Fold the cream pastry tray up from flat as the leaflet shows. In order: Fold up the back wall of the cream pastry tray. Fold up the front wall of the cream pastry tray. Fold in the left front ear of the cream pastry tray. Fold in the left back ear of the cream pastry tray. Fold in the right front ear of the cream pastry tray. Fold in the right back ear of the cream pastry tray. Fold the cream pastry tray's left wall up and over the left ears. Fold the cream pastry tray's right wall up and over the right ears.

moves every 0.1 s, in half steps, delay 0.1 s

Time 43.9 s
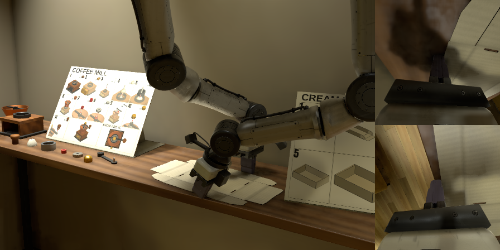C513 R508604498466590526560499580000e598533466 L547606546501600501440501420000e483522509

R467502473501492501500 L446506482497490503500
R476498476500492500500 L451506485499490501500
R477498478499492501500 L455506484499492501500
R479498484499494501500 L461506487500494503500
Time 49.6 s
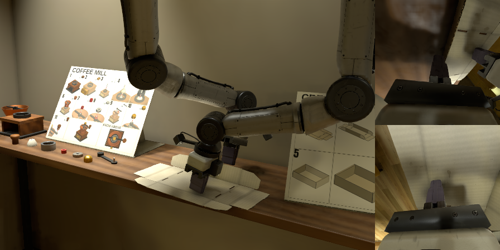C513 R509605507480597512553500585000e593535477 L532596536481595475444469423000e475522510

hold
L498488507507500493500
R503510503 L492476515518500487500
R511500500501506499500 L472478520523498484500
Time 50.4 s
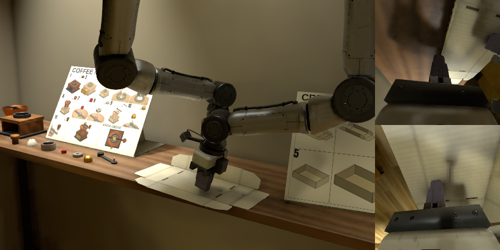C513 R514603507481597514558499581000e596534475 L521591541497600495442494419000e457521506

R536496527 L418502475e417482465
R540500534 L427506453501500499500e425484460
R535500538 L428510436
R526502544 L431514422
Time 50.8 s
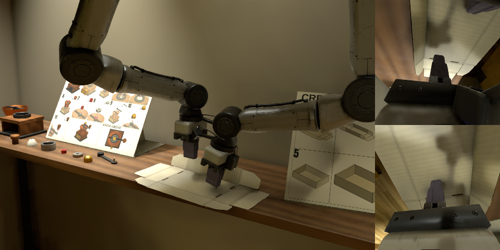C513 R522602514481597514559499581000e604534478 L501592532500600500442500419000e434517495

R522504548 L441516415
R518506546 L454520409
R511506539 L469522404
R502508526 L483526404
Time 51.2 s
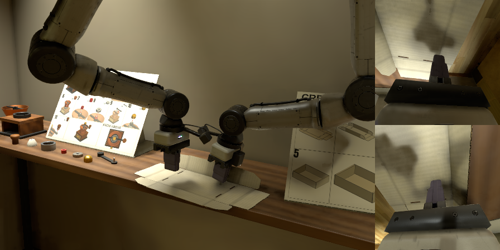C513 R525603524481597514559499581000e606534484 L491596513499600500442500419000e423515482

R498510515 L500526411
R497512508 L520522422
R497512503 L537516434
R500512500 L546514447
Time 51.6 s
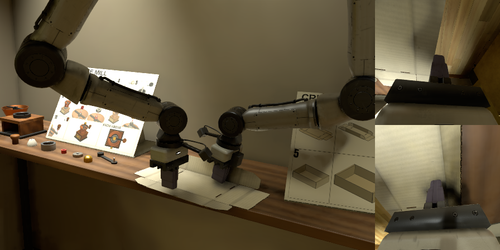C513 R525605526481597514559499581000e604534485 L494600495500600500442500419000e425518472

R500514500 L543514458
L534514472
L522514485
L510510493
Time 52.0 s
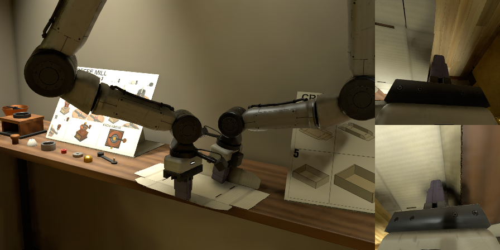C513 R525605526482597514559499581000e604534486 L502604489499600500442499419000e431522470

hold
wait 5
L499498501
hold
L497500500
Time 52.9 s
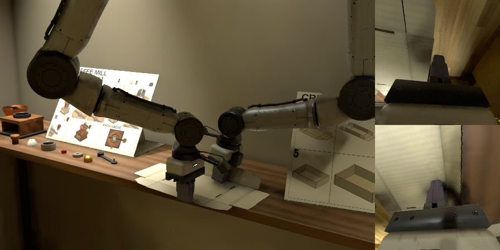C513 R525605526482597514559499581000e604535486 L502604489499600500442499419000e431522470

L497500500
hold
L499506501
L497514503500502500500
L498516504
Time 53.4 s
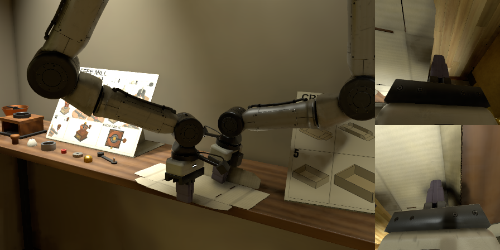C513 R525605526482597514559499581000e604535486 L502605489499600500441499419000e431522470

L500512506
L503506506
L504502507
L505500509
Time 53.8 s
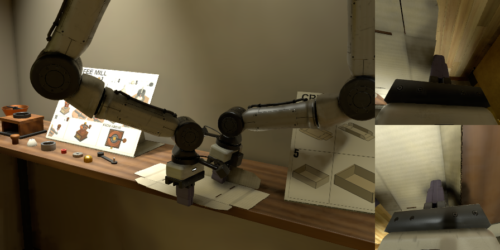C513 R525605526482597514559499581000e604535486 L502607490499600500441499419000e432523471

L507498510
L508494512501500499500
L509490513504500496500
L511486515510500493500
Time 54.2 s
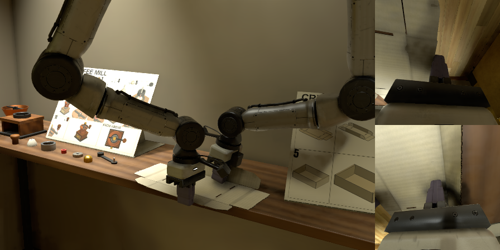C513 R525605526482597514558499581000e604535486 L502606491499600499441499419000e433523471

L512482513515500489500
L512480513519500485500
L514480515523500481500
L518482519528500477500
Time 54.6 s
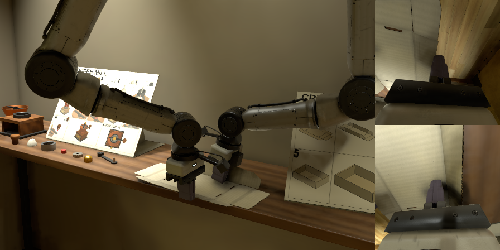C513 R525605526482597514558499581000e604535486 L503603492508599511441514420000e429521468

L520482522529500476500
L522484526528500480500
L524488529526502481500
L525494534520502484500
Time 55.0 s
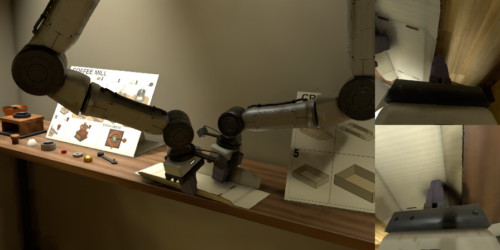C513 R525605526482597514558499581000e604535486 L507600496521593530445537425000e427520462

L520498528513500488500
L522500526509500492500
L523504528506500495500
L523510528504500496500
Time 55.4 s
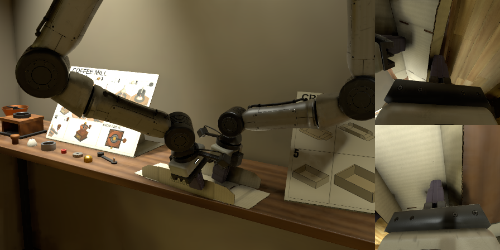C513 R525605526482597514558499581000e604535486 L511600502527589537447546428000e429522463

L517512525503500497500
L515510519503500497500
L509506513
L503500506
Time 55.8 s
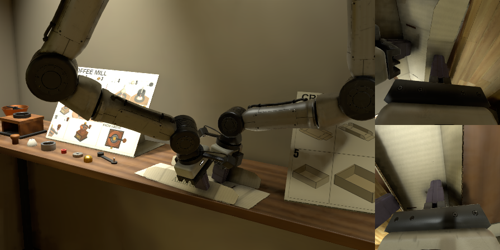C513 R525605526482597514558499581000e604535486 L514602505528588538448547429000e432523465

L497494497499500501500
L489488488497500503500
L481484477494500505500
R499506496 L474484469490500507500
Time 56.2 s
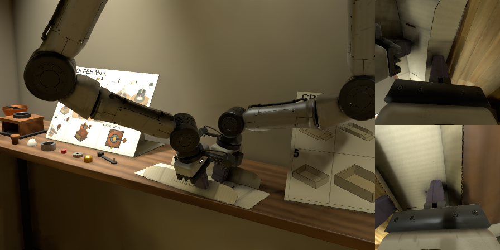C513 R525605526482597514558499581000e604535486 L512600503526589536447545428000e430522464

R500500494 L475488466487500509540
R499492493499502501500 L476484468484502512540
R499486490497502497540 L478478474481500515540
R492490480492502488540 L476472495478500517540
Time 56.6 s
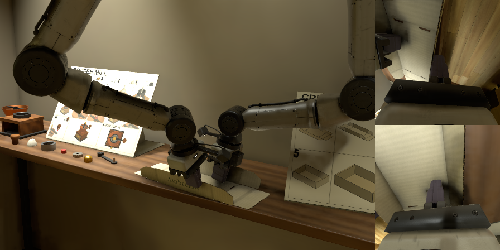C513 R525603525483598513559499581000e604535485 L507596497519595526444532424002e426519464

R487498468485500481540 L471470513475500517540e487488545
R486504461481500477540 L462478532478500515540e486484553
R486504461484500477540 L454490548481500515540
R491506467489500485540 L446496566482500513540
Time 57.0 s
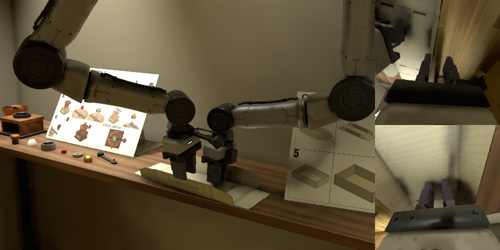C513 R522604517498600502559499581029e596535484 L499591502507599510441512420038e423516474

R495506480495500494540 L440496577484500512540
R498506491499500499532 L437498582487500509533
R497508494 L436500581491500505500
R499512496 L436504572496500504500
